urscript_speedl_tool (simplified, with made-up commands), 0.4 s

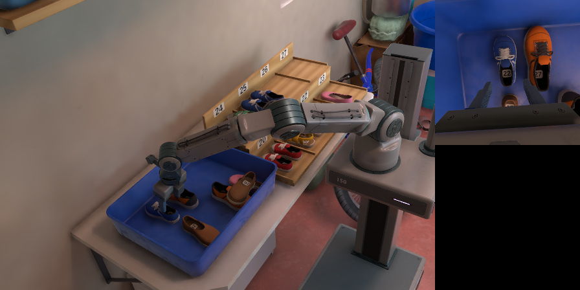R -279 981 988, -21 97 15, 58 0 82, 63. Base. Camera 1076, -7 61 79, 99 12 0

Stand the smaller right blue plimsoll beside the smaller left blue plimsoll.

speedl(in_tool([-0.008, -0.006, 0.042, -0.01, 0.03, -0.02]), a=5)
rq_move(108)
set_base([0.000, 0.000, 0.000])
